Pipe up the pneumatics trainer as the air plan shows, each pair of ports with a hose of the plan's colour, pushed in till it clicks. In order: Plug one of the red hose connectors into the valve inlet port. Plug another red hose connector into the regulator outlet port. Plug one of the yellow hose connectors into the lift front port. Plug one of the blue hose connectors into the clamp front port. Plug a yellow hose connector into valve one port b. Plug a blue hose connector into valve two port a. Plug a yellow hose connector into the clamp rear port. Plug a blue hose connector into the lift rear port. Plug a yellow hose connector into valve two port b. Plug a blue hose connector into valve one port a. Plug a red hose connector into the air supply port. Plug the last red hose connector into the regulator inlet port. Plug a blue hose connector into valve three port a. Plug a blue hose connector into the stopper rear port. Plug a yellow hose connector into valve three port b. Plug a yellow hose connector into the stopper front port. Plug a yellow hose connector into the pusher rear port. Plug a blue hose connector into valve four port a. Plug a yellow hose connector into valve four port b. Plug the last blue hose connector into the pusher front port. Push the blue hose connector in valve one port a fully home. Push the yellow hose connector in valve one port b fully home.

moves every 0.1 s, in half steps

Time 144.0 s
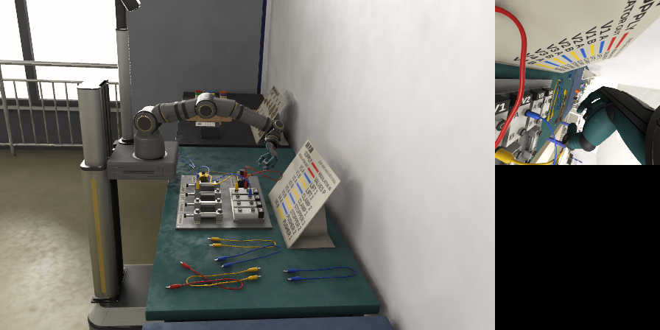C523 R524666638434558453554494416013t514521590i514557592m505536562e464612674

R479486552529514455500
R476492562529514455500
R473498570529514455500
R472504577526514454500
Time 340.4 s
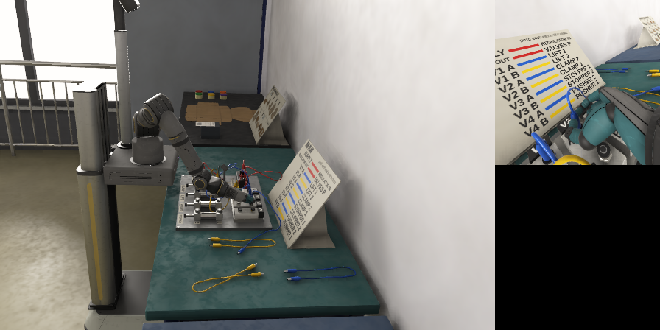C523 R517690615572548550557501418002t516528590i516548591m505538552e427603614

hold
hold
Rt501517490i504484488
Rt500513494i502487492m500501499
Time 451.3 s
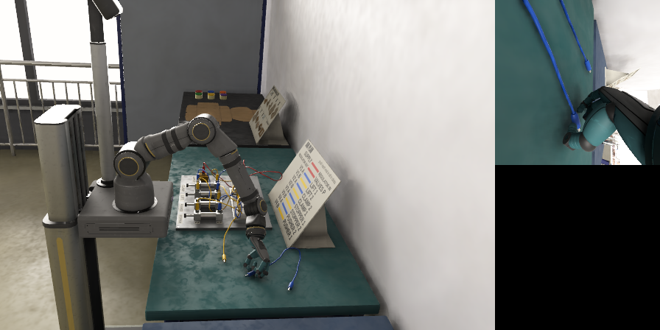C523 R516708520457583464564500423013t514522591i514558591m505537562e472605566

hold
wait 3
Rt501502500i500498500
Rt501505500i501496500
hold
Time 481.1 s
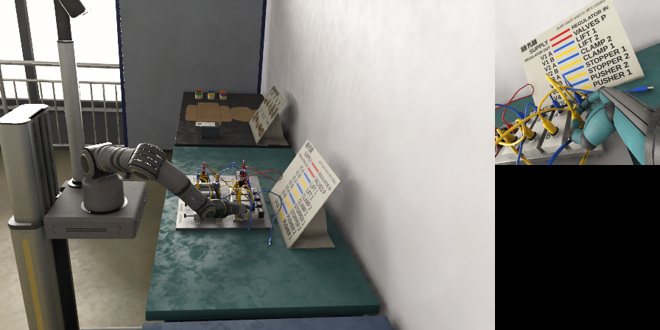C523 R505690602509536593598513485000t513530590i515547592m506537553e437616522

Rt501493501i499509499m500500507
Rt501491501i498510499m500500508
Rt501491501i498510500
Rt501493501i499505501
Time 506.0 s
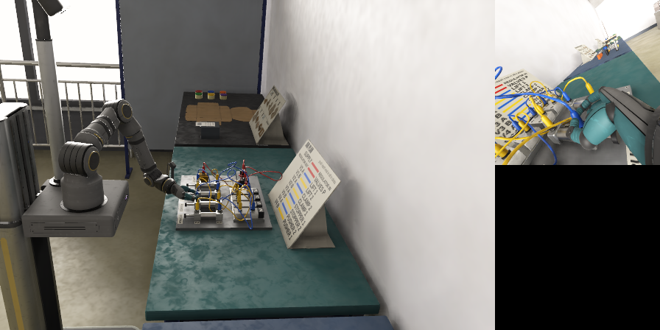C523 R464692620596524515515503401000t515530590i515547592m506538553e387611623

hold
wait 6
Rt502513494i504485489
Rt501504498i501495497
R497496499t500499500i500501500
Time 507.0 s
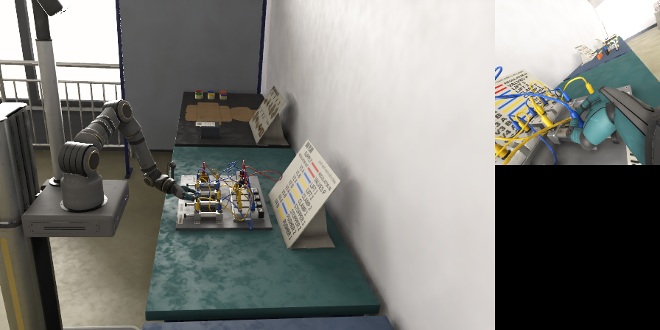C523 R464692620596524515515503401001t515529590i515547592m506538553e387611623

Rt500499500
Rt500499500i500501500
Rt500498499i500501499
Rt500494501i499507499m500499502
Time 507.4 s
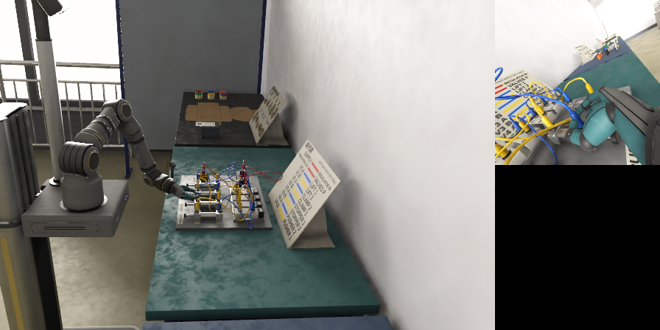C523 R463691620596524515515503401004t514528591i515550593m506538553e387611623

Rt499492500i499509499m500499505
Rt500495500i499507499
Ri500503500m500500505
Rm500500505
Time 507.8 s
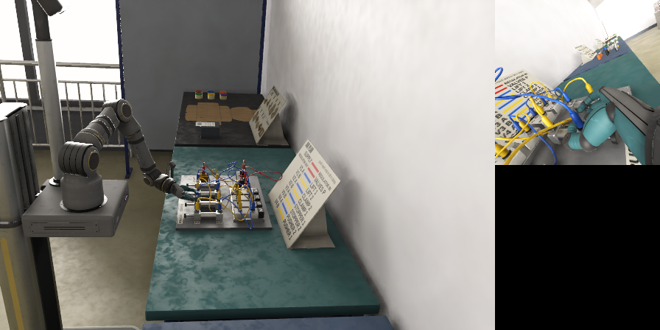C523 R463691620596524515515503401014t514521590i514558591m506537558e387611623

Ri500499500
Ri500499500
Rm499500502
hold
Rm500500501
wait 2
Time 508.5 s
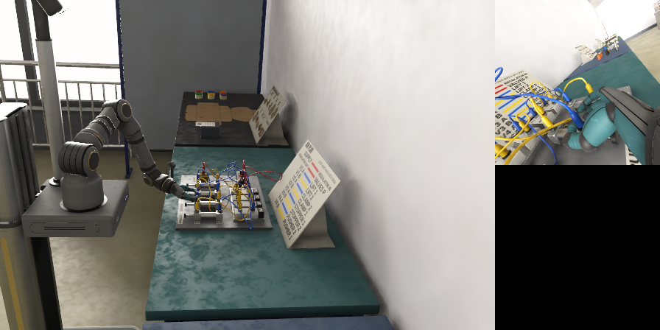C523 R463691620596524515515503401013t514521590i514557591m505537563e387611623

R483486496501500502500
R467470494500500504500
R456450493497500514500
R455440491495500524500
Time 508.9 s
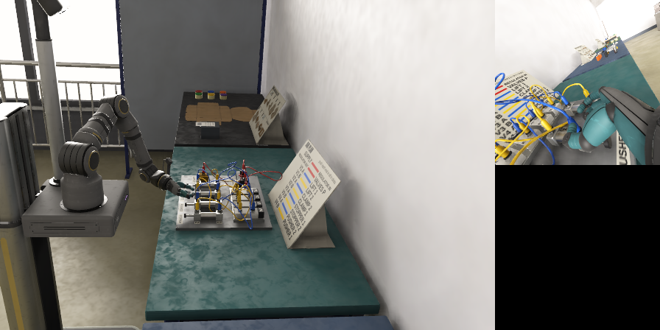C523 R459687620595528516515503401013t514521590i514557591m505537563e385606621

R461436490494500531500
R464438492494500533500
R471446493495500528500
R475456493495500524500
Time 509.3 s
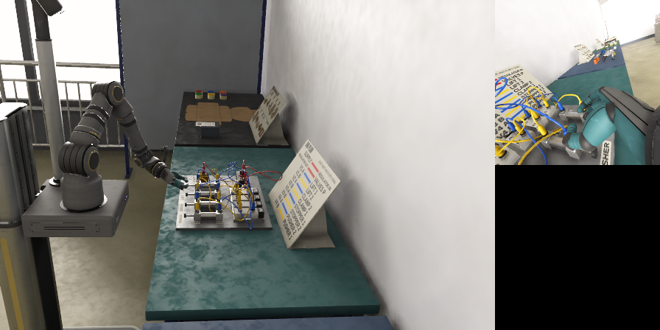C523 R453678619589543515515503401013t514521590i514557591m505537563e383592612

R485472495
hold
R499494498500500504500
R501498497
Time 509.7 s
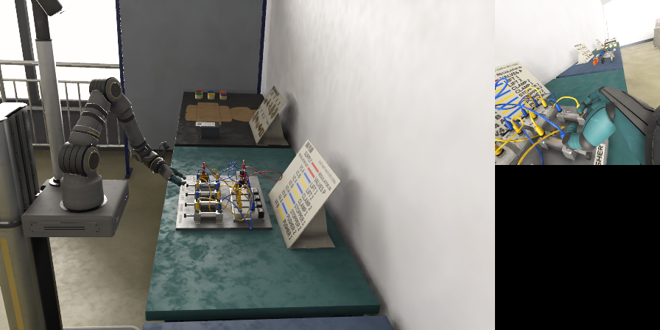C523 R451676619587548514515502401013t514521590i514557591m505537563e383587608

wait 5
R504498498
hold
hold
hold
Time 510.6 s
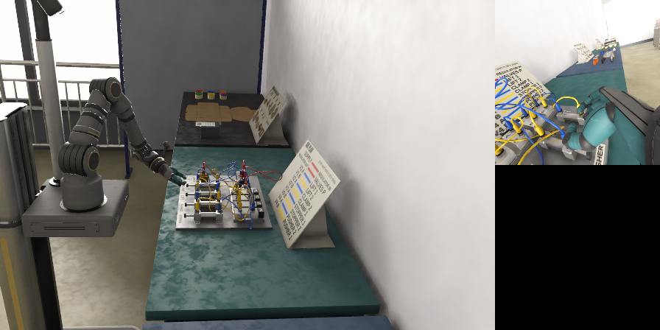C523 R451676619586548514515503401013t514521590i514557591m505537563e383587607

hold
R499488498499500509500t499494500i499506500
R498476496497500519500t498490501i499511500
R497462497495500530500t499487505i499516505
R498454496492500538500t499484510i499518512
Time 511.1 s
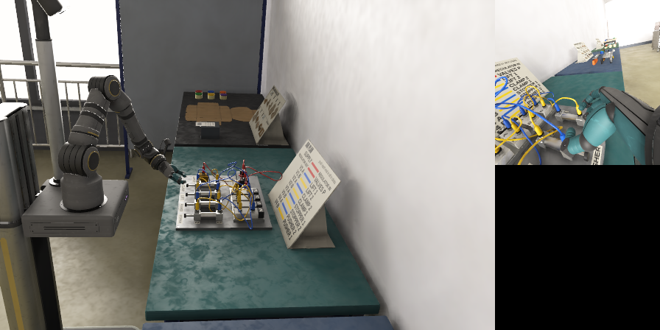C523 R451673618583554514515502401027t513513592i513567593m505537563e383584603

R497448497492500543500t500484513i500515513
R497444497491500545500t500485509
R497444497491498545500
R497444497491498545500t500497501i500502500
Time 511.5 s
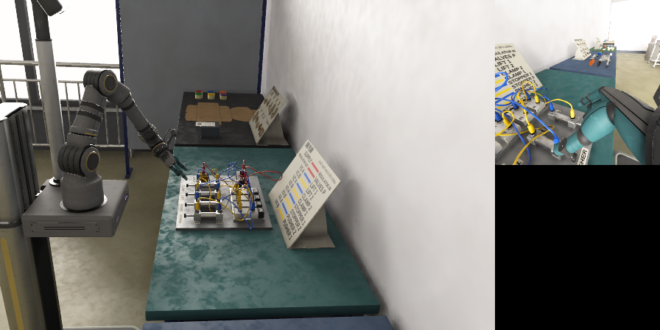C523 R450666618568572511514501401053t513494604i513583606m505537563e384577593

R499448498492498543500t500499500
R498454496493500540500
R499462498494500533500
R499470498496500526500
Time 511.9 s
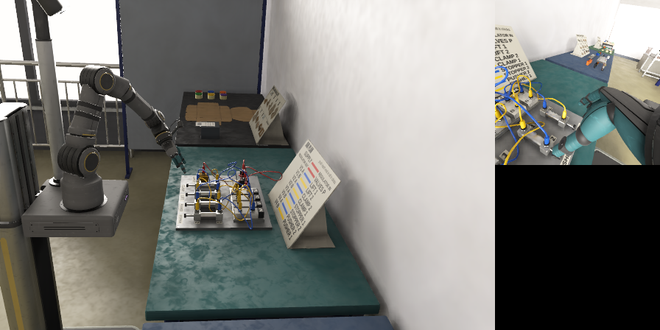C523 R449659618551586508515500401055t513493604i513585605m505537563e384574587

R500480500498500516500
hold
R501496497500500504500
R501498497
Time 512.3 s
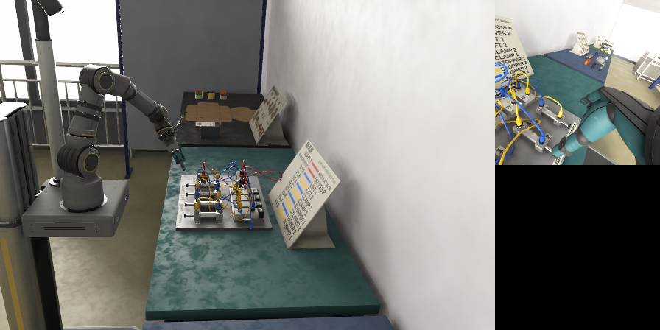C523 R448657618545589507515500401055t513493604i513585605m505537563e384574586

hold
hold
R504490498499494507500t500504500i500497500
R506480499497486514500t500507497i500491494
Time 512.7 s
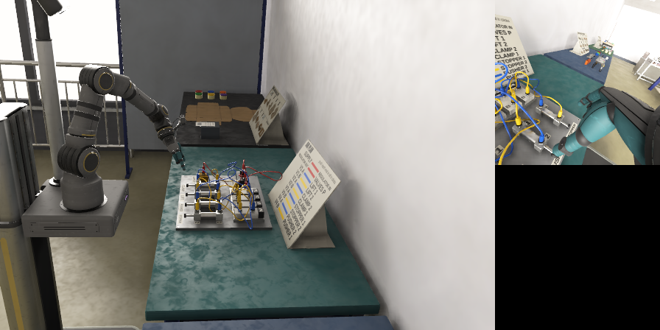C523 R448656618543590507516500401052t513495605i513583605m505537563e384574586

R510466502495478524500t500511493i500488489
R512458508494472531500t500512487i500489486
R516452513491468534500t500510488i500491491
R520450517489466535500t500510492i501490496
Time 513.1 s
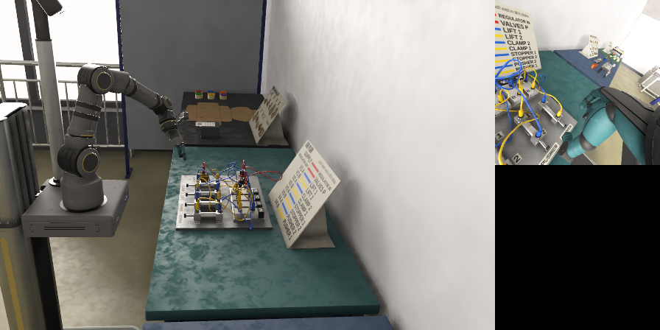C523 R450650619527596509530500405030t513510592i513568592m505537563e384573583

R522450521487464536500t500509497i501490499
R523450523484464535500i501495500
R523454523484464535500i500495500
R524456525482466534500i500497500
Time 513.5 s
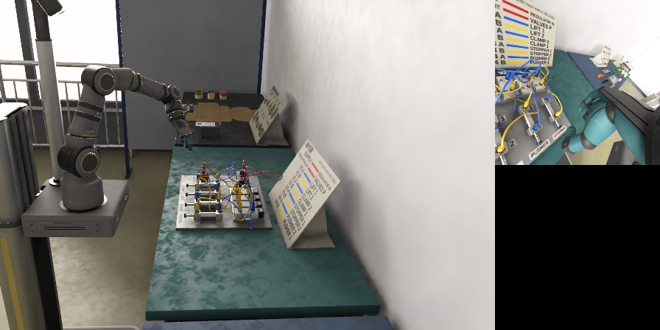C523 R452643623508600504548500412018t513517591i514559592m505537563e386574584

R523462523481466532500
R522466521478466531500t500502500
R518474516479468528500t501504500
R514482513481470526500t501503499i501495499m500500499
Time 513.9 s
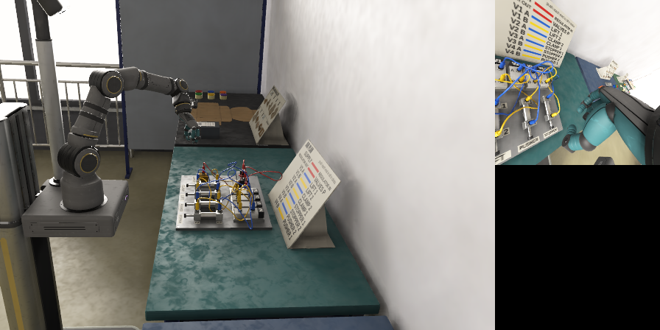C523 R455638626493600494561500421016t514519591i514558592m505537563e391577588

R510488509483474520500i500499500m499500500
R506494504486480517500t500503499i500497499m500500499
R503496501t500501500i500502500m500500501
hold
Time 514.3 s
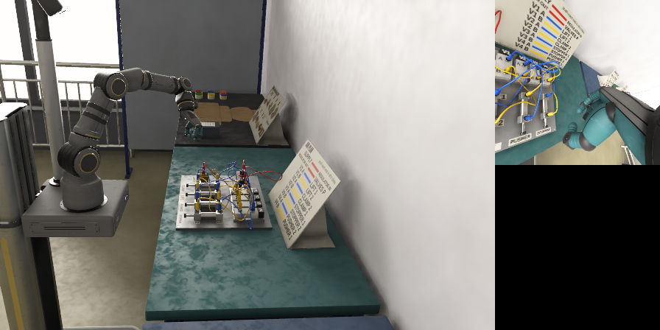C523 R455637627484597484570500429011t514522590i515556591m505537562e393579591

R502498499
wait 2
Rm500500499
hold
B506506500
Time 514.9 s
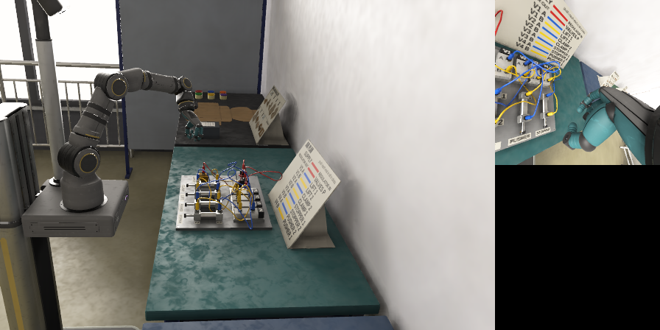C523 R455637627484597484570500429012t514522590i515557591m505537562e393579591

B516516500
B528527500
B536536500
B541541500
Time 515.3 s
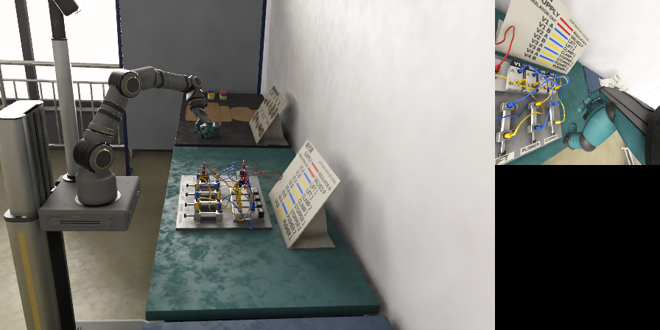C523 R466637639484597484570500429012t514522590i515557591m505537562e402579602

B541542500
B538538500
B531531500
B522521500
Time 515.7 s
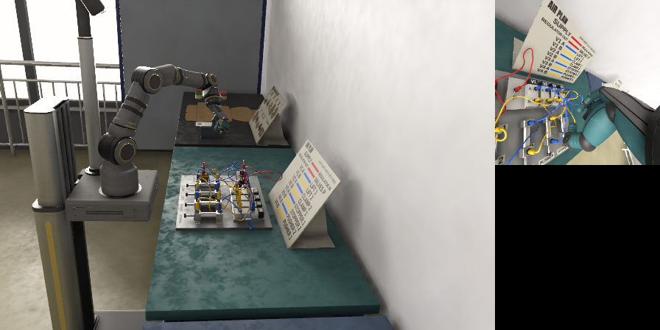C523 R480637656484597484570500429012t514522590i515557591m505537562e416579618

hold
hold
hold
hold
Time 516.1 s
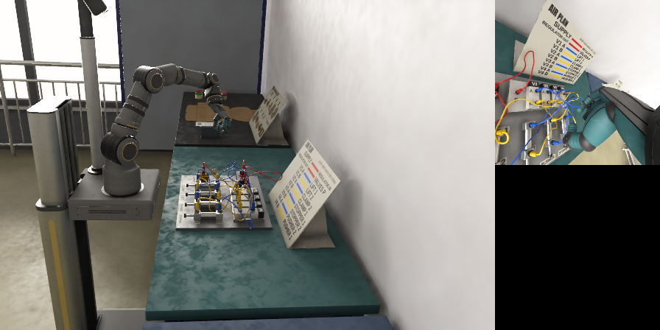C523 R480636656484597484570500429012t514522590i515557591m505537562e418579621

hold
hold
hold
R517504508495494504500
R534514518489486511500
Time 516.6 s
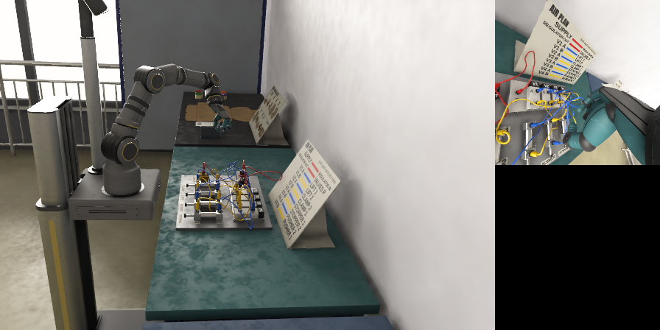C523 R481637657484597483571500429012t514522590i515557591m505537562e419579621

R565534525483478516500
R589556521478474520500
R606574509476472519500
R611588496476472519500
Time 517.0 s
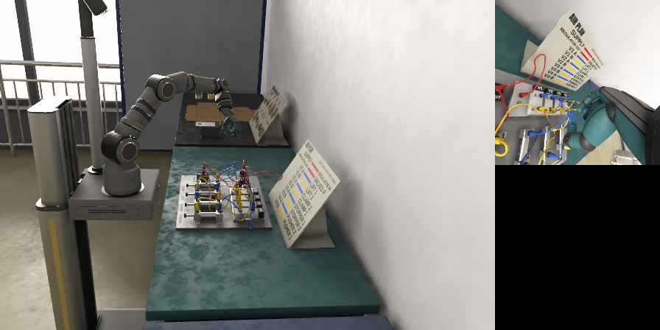C523 R492643660477593471579500439012t514522590i515557591m505537562e428590629

R608596484477472516500
R604602473478472514500
R593602467477474512500
R579600462479474511500
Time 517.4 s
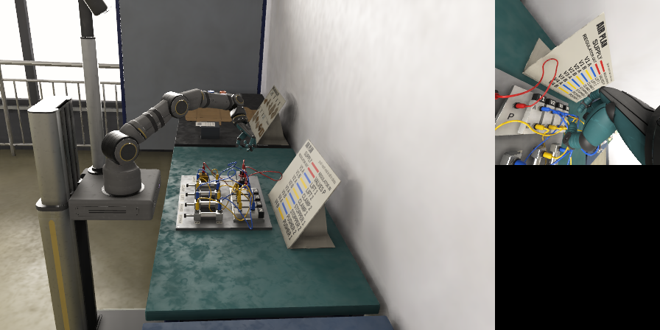C523 R508658657475586456587500450012t514522590i515557591m505537562e439606634

R563594458478476509500
R545586457480478509500
R528572458483482507500
R514560461487486505500e500506500
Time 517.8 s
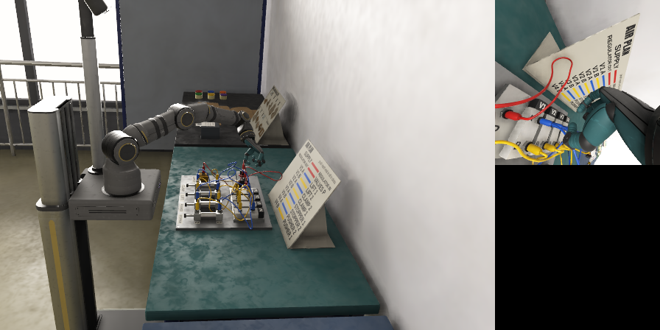C523 R516672651476579444592500461012t514522590i515557591m505537562e444616635

R505540472491490504500
hold
hold
hold
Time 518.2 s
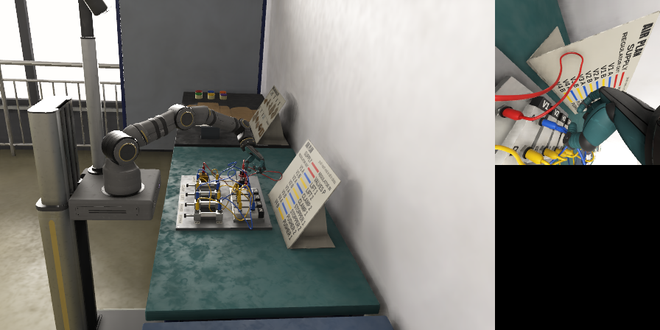C523 R517677647477576440594500465012t514522590i515557591m505537562e444616635

hold
R493514490
R486530482
R482538477
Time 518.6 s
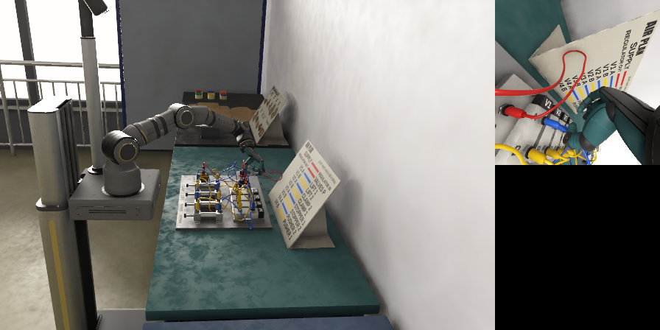C523 R515679646477576440594500465012t514522590i515557591m505537562e443615635

R484538478
R490534481
R493530483
R493530483
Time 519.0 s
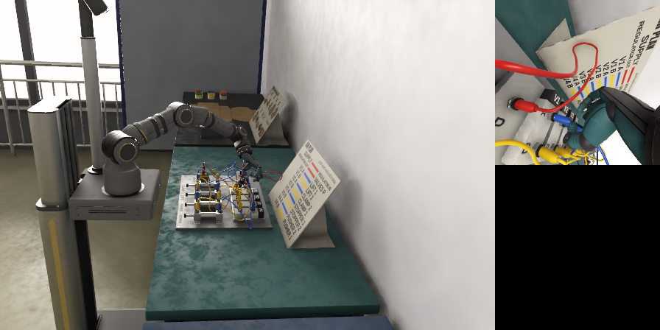C523 R514685643477576440594500465012t514522590i515557591m505537562e443614635

R494528485
R496528484
R496526484
R497520488
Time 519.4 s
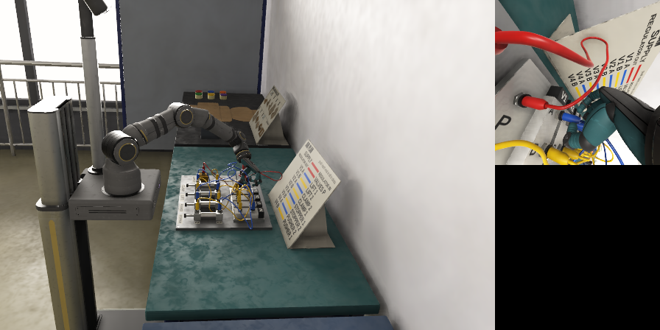C523 R513689641477576440594500465012t514522590i515557591m505537562e443614634

hold
Rm500500501
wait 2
R498502496t500503500i500498500
Rt500505500i500495500
